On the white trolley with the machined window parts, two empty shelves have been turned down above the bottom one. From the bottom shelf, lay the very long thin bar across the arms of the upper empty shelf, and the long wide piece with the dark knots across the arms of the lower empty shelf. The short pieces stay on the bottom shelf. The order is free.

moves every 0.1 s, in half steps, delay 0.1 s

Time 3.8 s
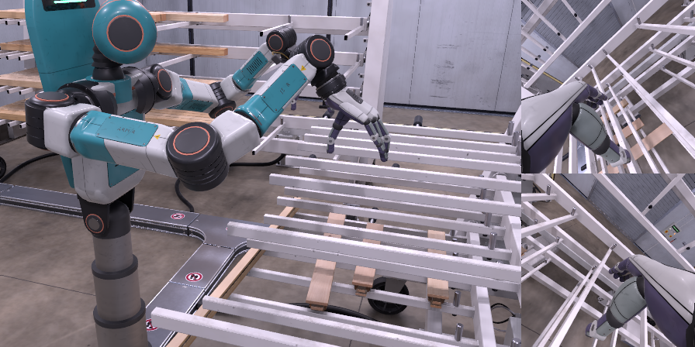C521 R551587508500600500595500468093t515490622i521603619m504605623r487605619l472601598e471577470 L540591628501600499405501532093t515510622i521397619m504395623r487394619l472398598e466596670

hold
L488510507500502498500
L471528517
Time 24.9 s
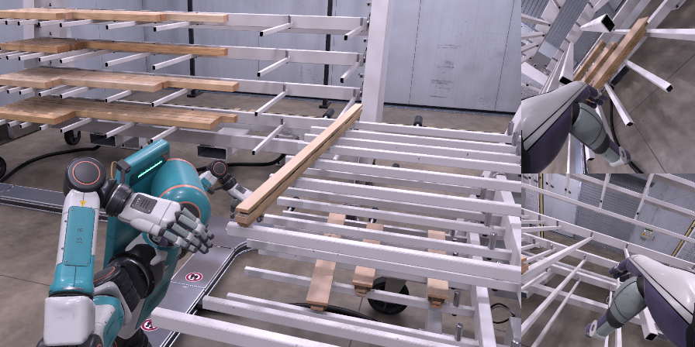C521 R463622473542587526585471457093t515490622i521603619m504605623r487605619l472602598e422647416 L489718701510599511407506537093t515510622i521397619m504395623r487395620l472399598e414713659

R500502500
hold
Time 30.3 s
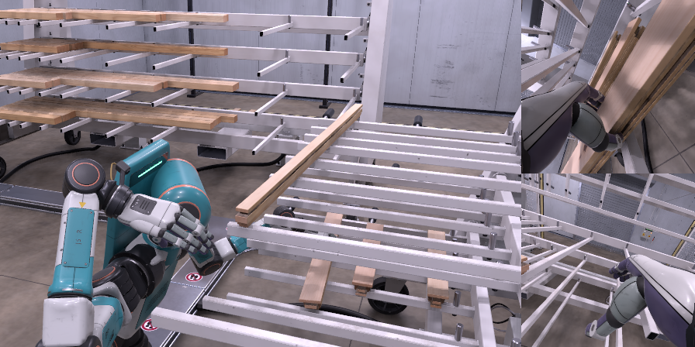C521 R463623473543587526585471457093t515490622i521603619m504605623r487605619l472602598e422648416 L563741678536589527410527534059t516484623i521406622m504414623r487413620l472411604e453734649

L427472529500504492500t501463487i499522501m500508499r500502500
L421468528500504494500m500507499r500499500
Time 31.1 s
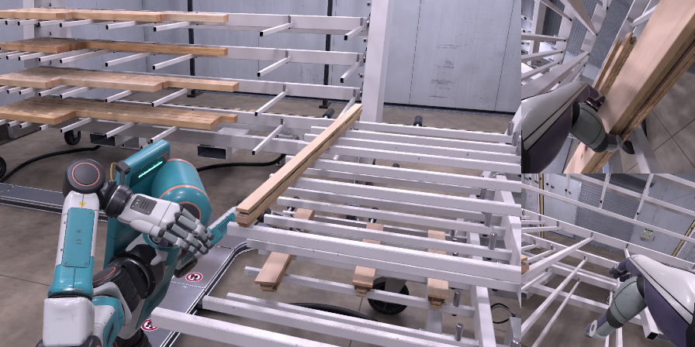C521 R463623474543587526585471457093t515490622i521603619m504605623r487605619l472602598e422648416 L530734689540588526411530535058t516485623i521408622m504414623r488413620l472411604e430734647

L425478519501496511500
L440480516504496509500
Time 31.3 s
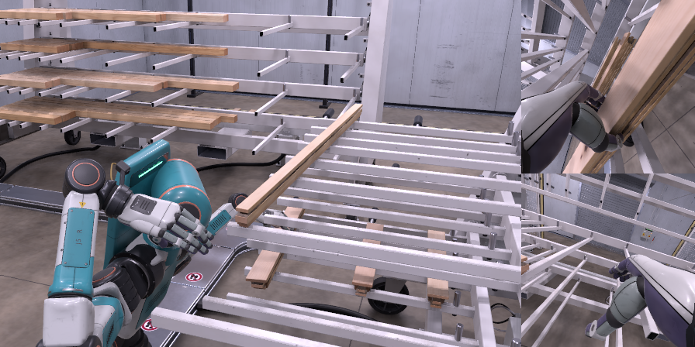C521 R463623474543587526585471457093t515490622i521603619m504605623r487605619l472602598e422648416 L521732692537589528410527534058t516484623i521408622m504414623r488413620l472411604e424732646

L457484514502496507500
L478490507501498504500
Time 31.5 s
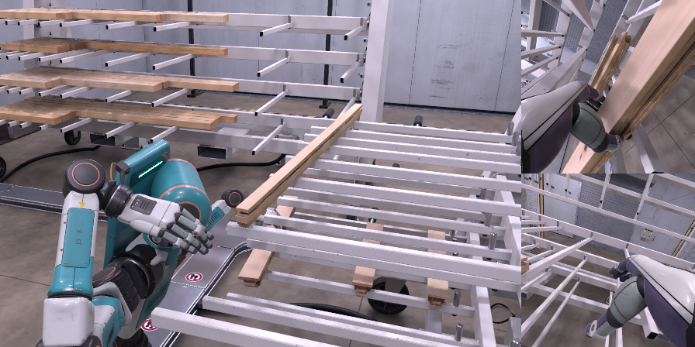C521 R463623474543587526585471457093t515490622i521603619m504605623r487605619l472602598e422648416 L514731694534590529408524533058t516484623i521408622m504414623r488413620l472411604e420731646

hold
hold
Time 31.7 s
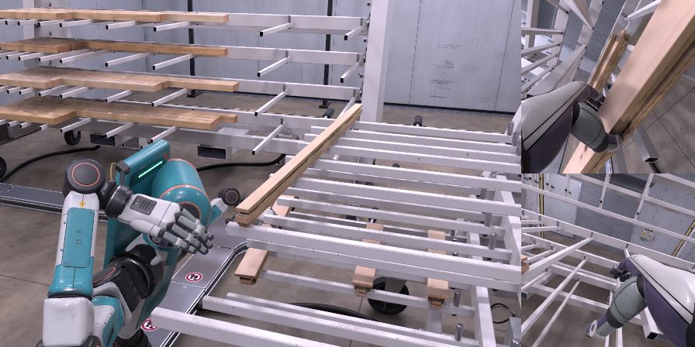C521 R463623474543587526585471457093t515490622i521603619m504605623r487605619l472602598e422648416 L511730695532590530408522532058t516484623i521408622m504414623r488413620l472411604e419730647

hold
hold
hold
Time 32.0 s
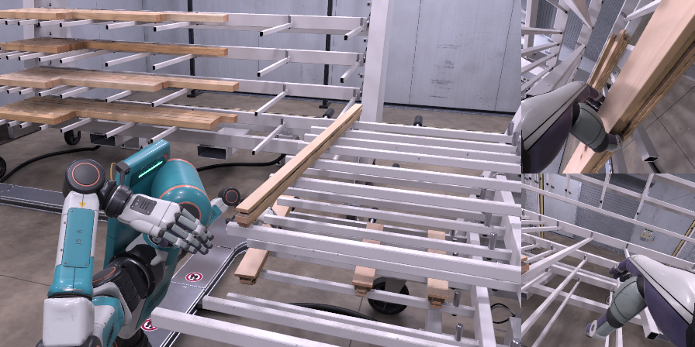C521 R463623474543587526585471457093t515490622i521603619m504605623r487605619l472602598e422648416 L512730695531590530408522532058t516484623i521408622m504414623r488413620l472411604e419730647

L498490500
hold
hold
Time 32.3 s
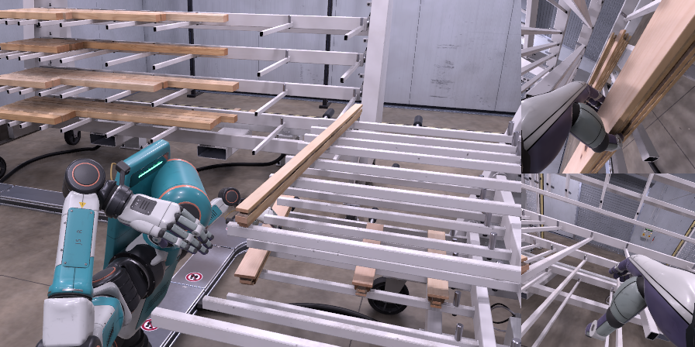C521 R463623474543587526585471457093t515490622i521603619m504605623r487605619l472602598e422648416 L512730695531590530408522532058t516484623i521408622m504414623r488413620l472411604e419730647

Lt500463487i500518501r500503500
hold
hold
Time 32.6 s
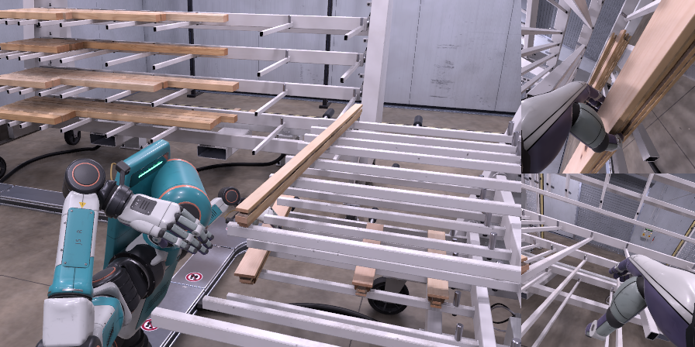C521 R463623474543587526585471457093t515490622i521603619m504605623r487605619l472602598e422648416 L512730695531590530408522532058t516484623i521408622m504414623r488413620l472411604e419730647

L481488501
L462480505502502500500
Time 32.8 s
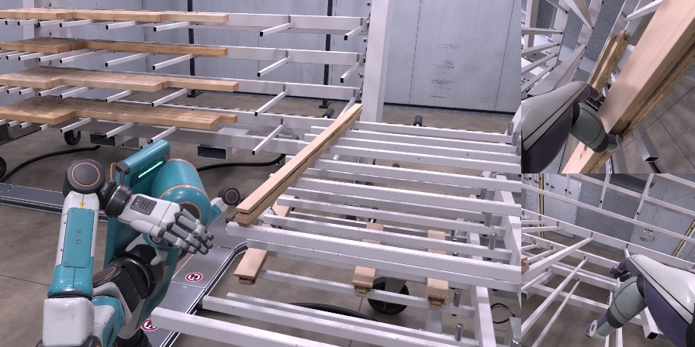C521 R463623474543587526585471457093t515490622i521603619m504605623r487605619l472602598e422648416 L511730695532590530408522532058t516484623i521408622m504414623r488412620l472411604e419730647

L441466504
L434450502502504500500
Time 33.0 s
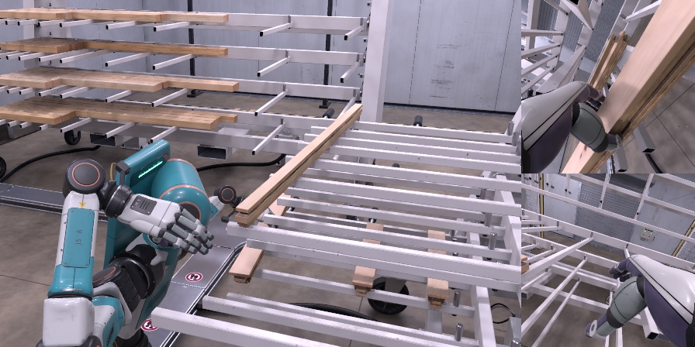C521 R463623474543587526585471457093t515490622i521603619m504605623r487605619l472602598e422648416 L506728696532590530408521533058t516484623i521408622m504414623r488412620l472411604e416729646

L439426497t501464488r500505500
L452404494502504500500
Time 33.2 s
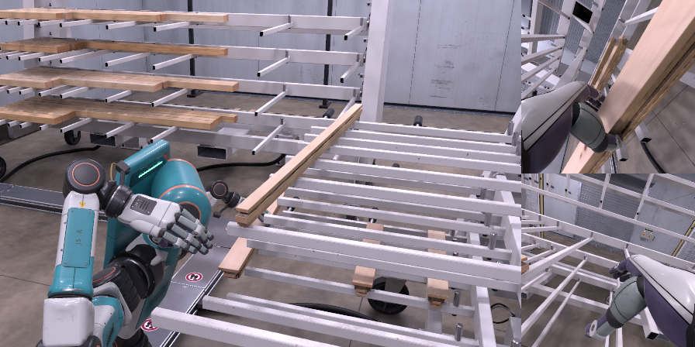C521 R463623474543587526585471457093t515490622i521603619m504605623r487605619l472602598e422648416 L499722696532590530408521534058t515484623i521408622m504414623r488412619l472411604e412727646

L471390493e497456538
L486384490501502502500
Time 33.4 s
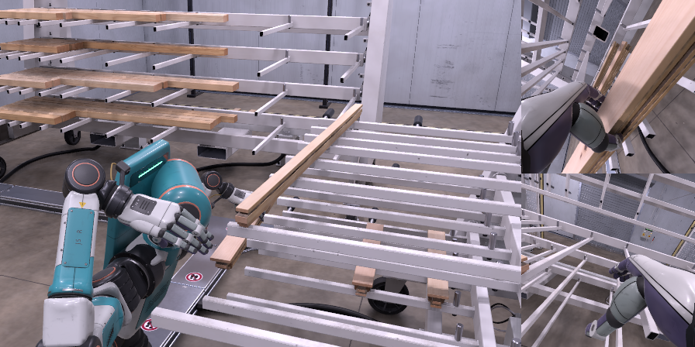C521 R463623473543587526585471457093t515490622i521603619m504605623r487605619l472602598e422648416 L494712695532590531409521536058t516484623i521408622m504414623r488412619l472411604e410723648

L497384487r500503500
L504386483500502500500
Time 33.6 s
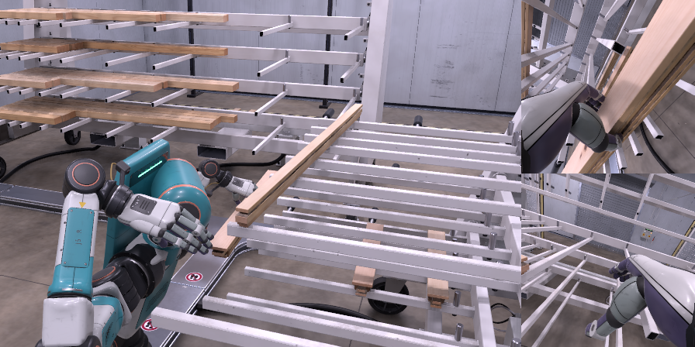C521 R463623474543587526585471457093t515490622i521603619m504605623r487605619l472602598e422648416 L494700694532590531409520536058t516484623i521408622m504414623r488412619l472411604e410718653

L523392475500502500500
L543402467
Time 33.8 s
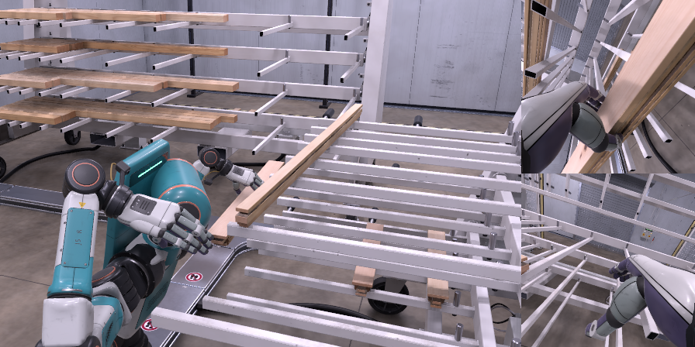C521 R463623474543587526585471457093t515490622i521603619m504605623r487605619l472602598e422648416 L495688692532590530409520537058t515484623i521408622m504414623r488412619l472411604e412711658

L567422461500502500500
L582442459
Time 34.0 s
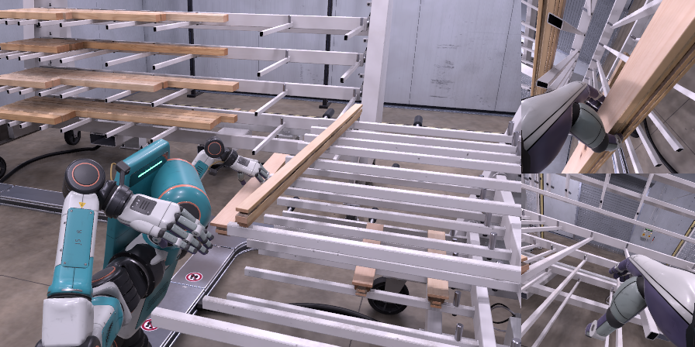C521 R463623473543586526585471457093t515490622i521603619m504605623r487605619l472602598e422648416 L501679688532590530409520537058t515484623i521408622m504414623r488412619l472411604e416704664

L593464457
L595480458
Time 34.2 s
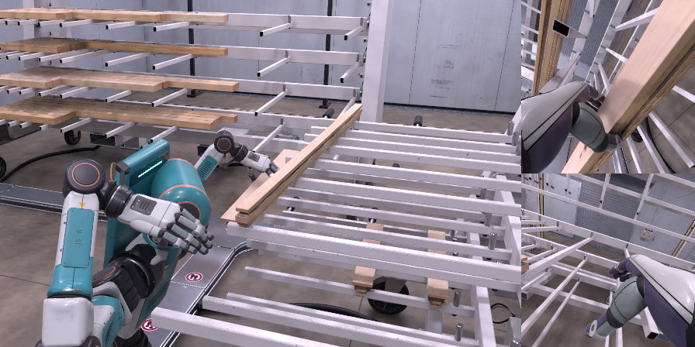C521 R463623474543586526585470457093t515490622i521603619m504605623r487605619l472602598e422648416 L510674684532590530409519538058t515484623i521408622m504413623r488412619l472411604e422699669

L587492466i499517501r500505500
L577502474
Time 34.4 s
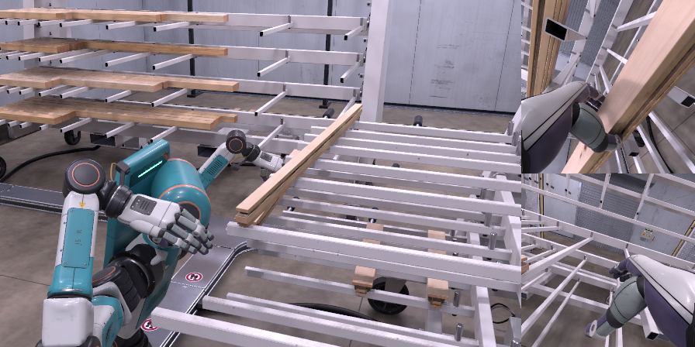C521 R463623473543586526585471457093t515490622i521603619m504605623r487605619l472602598e422648416 L521673679531590530409519538058t515484623i521408622m504413623r488412619l472411604e429695672

L559514480
L541522485
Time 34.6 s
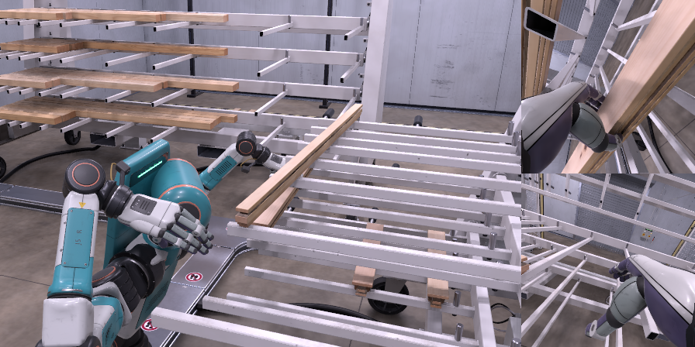C521 R463623473543586526585470457093t515490622i521603619m504605623r487605619l472602598e422648416 L529675677531590530409519538058t515484623i521408622m504413623r487412619l472411604e434692674

L525524492r500504500
L514524495
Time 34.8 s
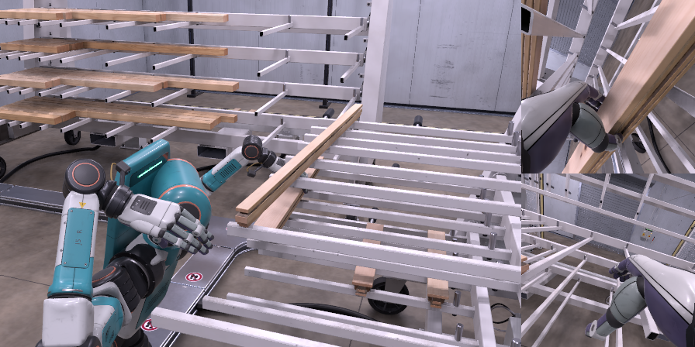C521 R463623473543587526585471457093t515490622i521603619m504605623r487605619l472602598e422648416 L533678676532590530409519538058t515484623i521408622m504413623r487412619l472411604e436692674

L503520497
L498516500
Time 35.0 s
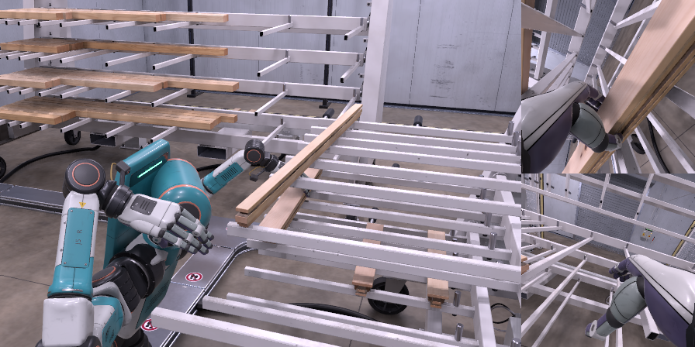C521 R463623473543587526585471457093t515490622i521603619m504605623r487605619l472602598e422648416 L535681675532590530409519538058t515484623i521408622m504413623r487412619l472411604e435693674

L498510500
L500512500t501472493i500512502m500506500r500503500
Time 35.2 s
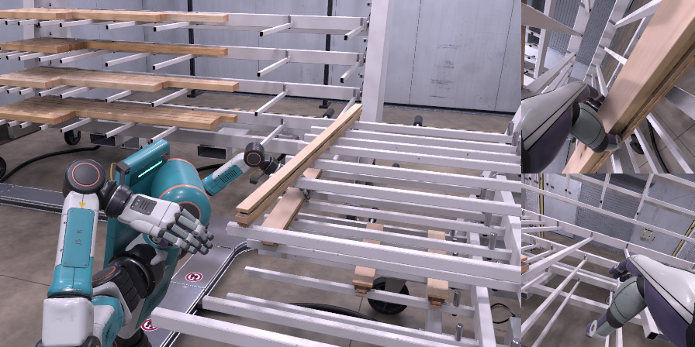C521 R463623473543587526585471457093t515490622i521603619m504605623r487605619l472602598e422648416 L535684675532590530409520538058t515484623i521408622m504413623r487412619l472411604e434694673

L500506500t500490499i500504501m500502500r500501500
Lt500501500i500501500m500499500r500499500
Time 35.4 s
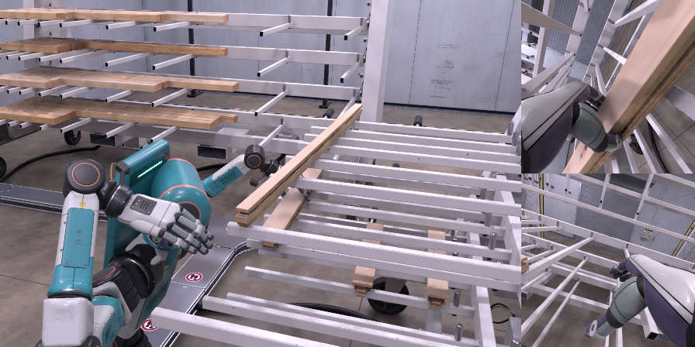C521 R463623473543586526585471457093t515490622i521603619m504605623r487605619l472602598e422648416 L535685675532590530410520538059t515484623i521406622m504413623r487412619l472411604e433695673

Li500501500l500499500
Lm500499500r500499500
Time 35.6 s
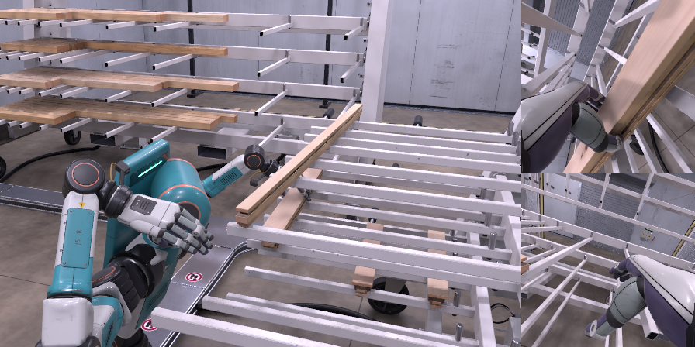C521 R463623473543586526585471457093t515490622i521603619m504605623r487605619l472602598e422648416 L535685675533590530410520538062t516486623i521406622m504413623r487412619l472411604e433695673

Lt500499500i500501500m500499500r500498500l500498499
Lt499501500i500498500m500497500r500496500l500497499
Lt499508500i500497499m500494500r500493500l500494498
Lt499515499i500495499m500491500r500493500l500493497
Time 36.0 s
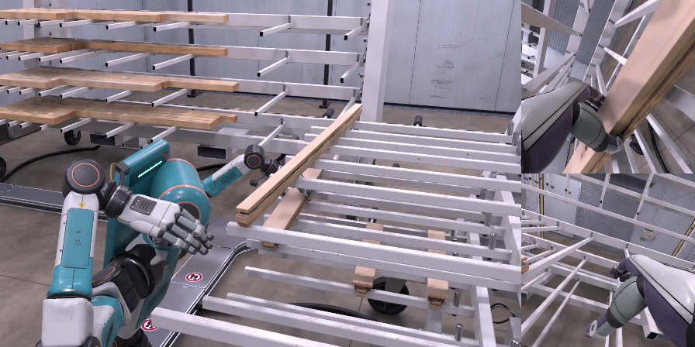C521 R463623473543586526585471457093t515490622i521603619m504605623r487605619l472602598e422648416 L535685675532590530410520538064t516487623i521405621m504411623r487410619l472409604e433695673

Lt500517499i501495499m500489500r500493500l500492496
Lt500515499i501495498m500488499r500492501l500493496
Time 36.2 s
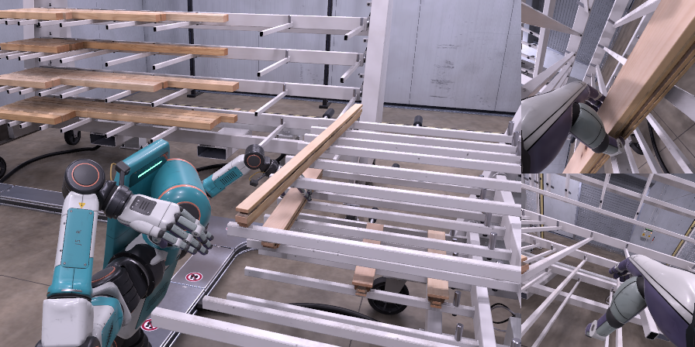C521 R463623473543586526585471457093t515490622i521603619m504605623r487605619l472602598e422648416 L535685675532590530410520538074t515494623i521402621m504406623r487405619l472405602e433695673

Lt500510500i500496499m500492500
Lt500506500
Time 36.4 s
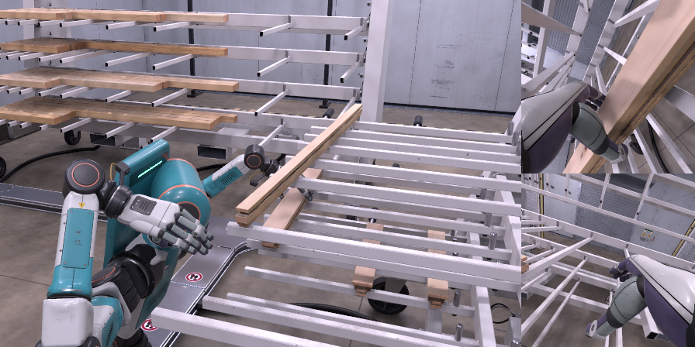C521 R463623473543586526585471457093t515490622i521603619m504605623r487605619l472602598e422648416 L535685675532590530410520538090t515504622i521399620m504399623r487400620l472401600e433695673

Lm500499500r500497499
hold
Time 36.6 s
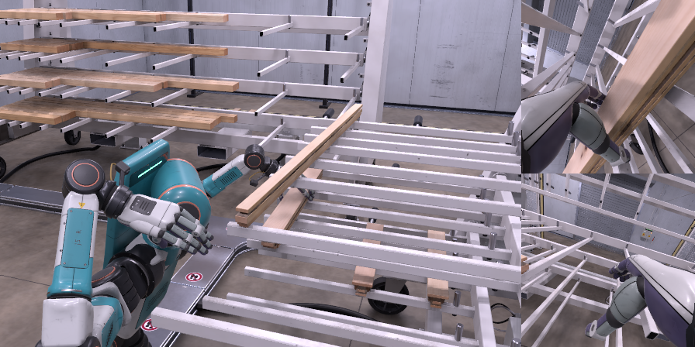C521 R463623473543586526585471457093t515490622i521603619m504605623r487605619l472602598e422648416 L535685675532590530410520538093t515510622i521397619m504395623r487397620l472398598e433695673

hold
L498482501
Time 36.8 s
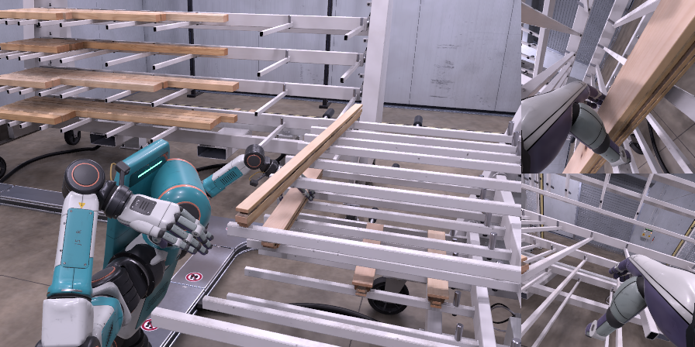C521 R463623473543586526585471457093t515490622i521603619m504605623r487605619l472602598e422648416 L535685675532590530410520538093t515510622i521397619m504395623r487395620l472398598e433695673

L491466504
L475454508
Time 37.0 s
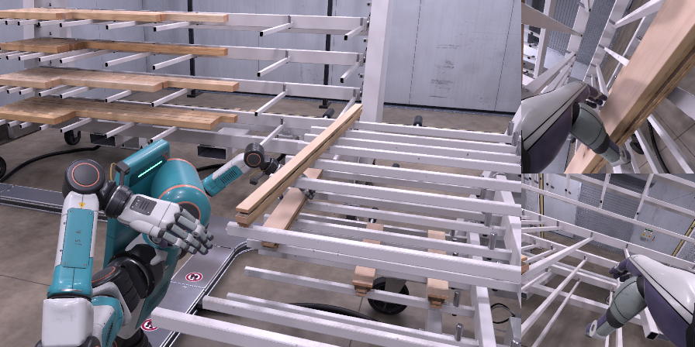C521 R463623473543586526585471457093t515490622i521603619m504605623r487605619l472602598e422648416 L534683675532590530410520538093t515510622i521397619m504395623r487395619l472398598e434695673

L457450514499502498500e494492500
L437456519499502496500
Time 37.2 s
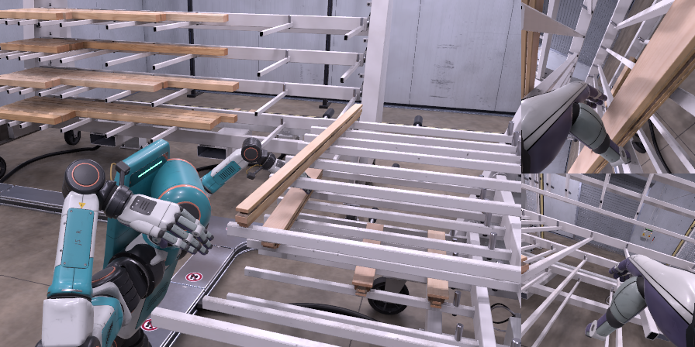C521 R463623473543586526585471457093t515490622i521603619m504605623r487605619l472602598e422648416 L531677677533590530410520538093t515510622i521397619m504395623r487394619l472398598e435694674

L420468521499502496500
L408478520
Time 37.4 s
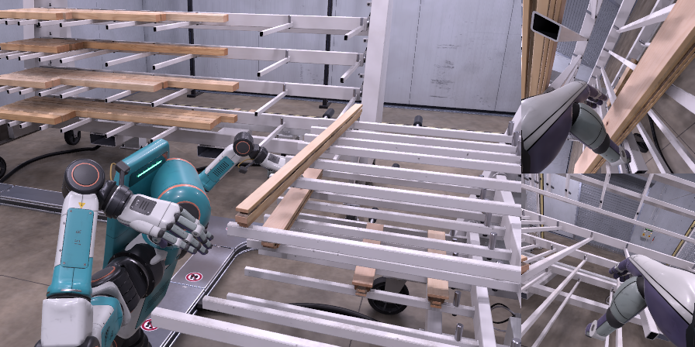C521 R463623473543586526585471457093t515490622i521603619m504605623r487605619l472602598e421648416 L524673679535589529410522539093t515510622i521397619m504395623r487394619l472398598e432694673

L406482520499500498500
L415486518499500498500
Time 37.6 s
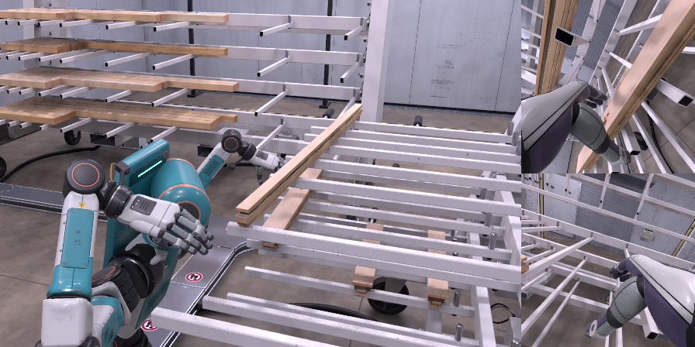C521 R463623473543587526585471457093t515490622i521603619m504605623r487605619l472602598e421648416 L513671681536589529411523539093t515510622i521397619m504395623r487394619l472398598e428697671

L430492516
L448498512500502500500
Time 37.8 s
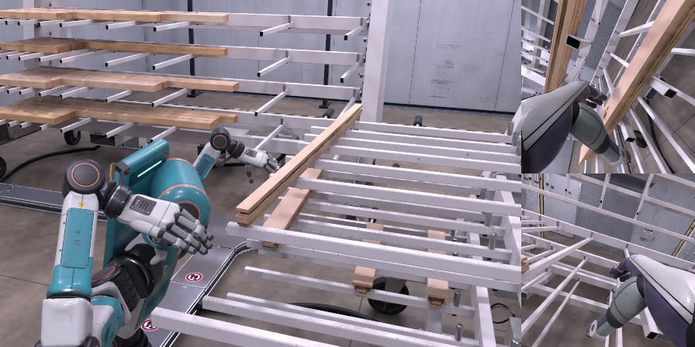C521 R463623473543586526585471457093t515490622i521603619m504605623r487605619l472602598e421648416 L505670683537589529411524539093t515510622i521397619m504395623r487394619l472398598e424699669

L461498509
L478498505
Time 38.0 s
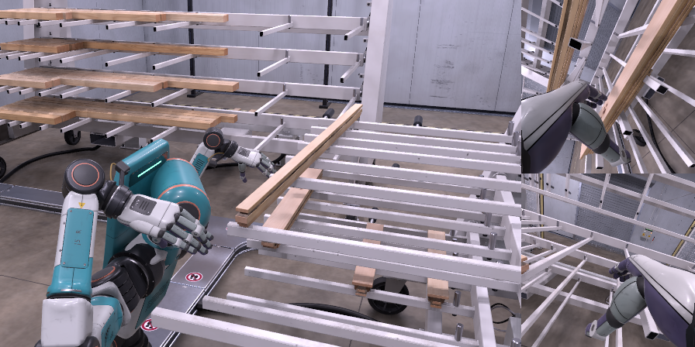C521 R463623473543586526585471457093t515490622i521603619m504605623r487605619l472602598e421648416 L500669684537588528412525540093t515510622i521397619m504395623r487394619l472398598e421701668

hold
hold
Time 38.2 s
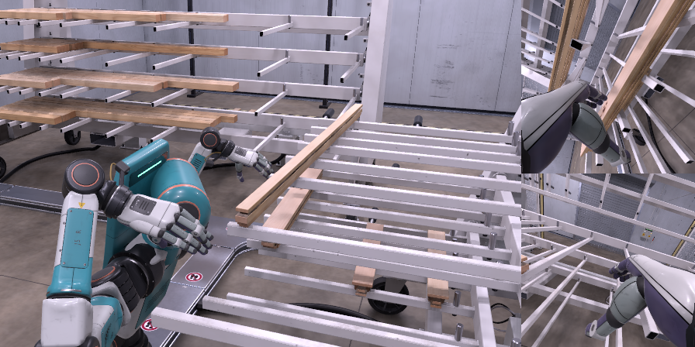C521 R463623473543586526585471457093t515490622i521603619m504605623r487605619l472602598e421648416 L498669684537588528412524540093t515510622i521397619m504395623r487394619l472398598e420701667

hold
hold
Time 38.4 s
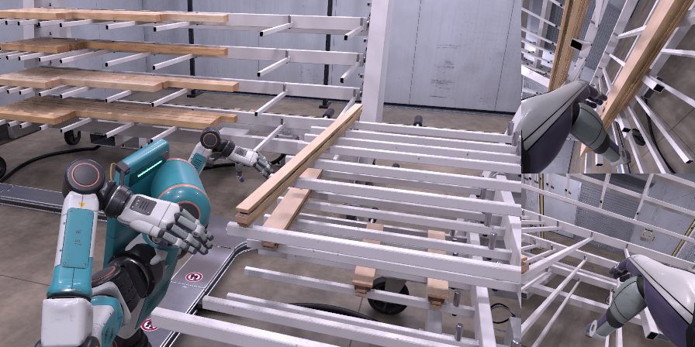C521 R463623473543586526585471457093t515490622i521603619m504605623r487605619l472602598e421648416 L498669684537589528411524540093t515510622i521397619m504395623r487394619l472398598e420701667

hold
hold
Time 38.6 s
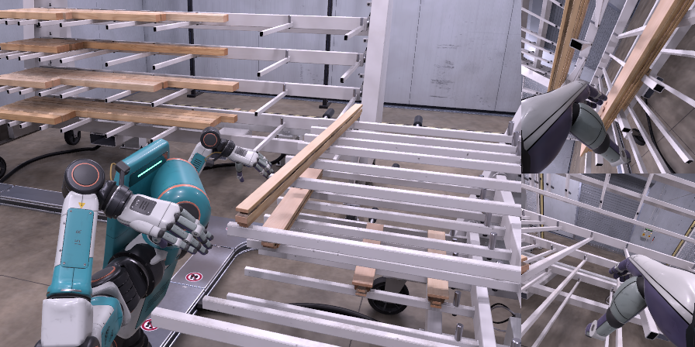C521 R463623473543586526585471457093t515490622i521603619m504605623r487605619l472602598e421648416 L498669684537589528411524540093t515510622i521397619m504395623r487394619l472398598e420701667

hold
hold
